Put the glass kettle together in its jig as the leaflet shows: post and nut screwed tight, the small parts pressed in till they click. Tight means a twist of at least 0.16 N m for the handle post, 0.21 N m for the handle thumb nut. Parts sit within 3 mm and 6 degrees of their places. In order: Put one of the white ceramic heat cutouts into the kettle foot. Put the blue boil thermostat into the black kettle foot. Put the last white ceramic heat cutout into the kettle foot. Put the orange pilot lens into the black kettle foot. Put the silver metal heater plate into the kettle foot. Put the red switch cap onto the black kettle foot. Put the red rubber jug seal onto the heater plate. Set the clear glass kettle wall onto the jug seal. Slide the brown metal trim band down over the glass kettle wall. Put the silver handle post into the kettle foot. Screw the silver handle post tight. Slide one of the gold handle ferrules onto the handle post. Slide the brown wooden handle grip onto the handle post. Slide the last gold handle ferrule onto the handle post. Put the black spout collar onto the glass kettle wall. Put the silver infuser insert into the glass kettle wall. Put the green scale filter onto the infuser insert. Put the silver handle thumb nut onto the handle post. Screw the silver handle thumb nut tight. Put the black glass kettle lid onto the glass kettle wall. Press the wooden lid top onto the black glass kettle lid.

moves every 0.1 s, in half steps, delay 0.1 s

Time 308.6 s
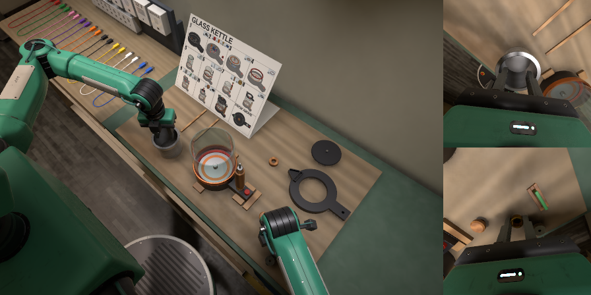C559 R529726299500600500534500406026e551665209 L441704386500600499600499493040e354644420

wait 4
R497494500
R497490500
R499486499
R499482499
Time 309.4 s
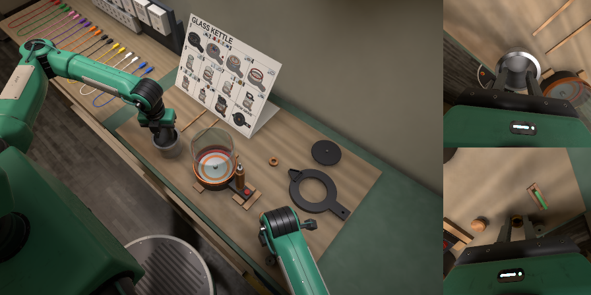C559 R529724299500600500534500406025e551664209 L441704386500600499600499493040e354644420

R499480499
R499480499
R500480500
R500482500
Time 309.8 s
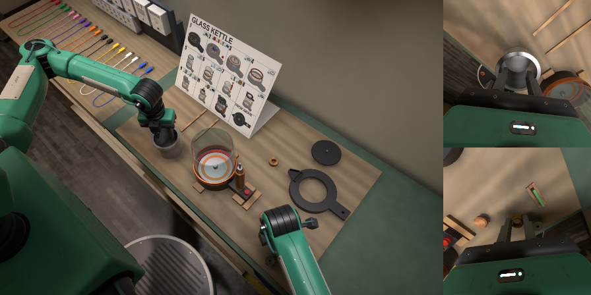C559 R529721299500600500534500406025e552663209 L441704386500600499600499493040e354644420

R499486499
R499490499
hold
R499496499
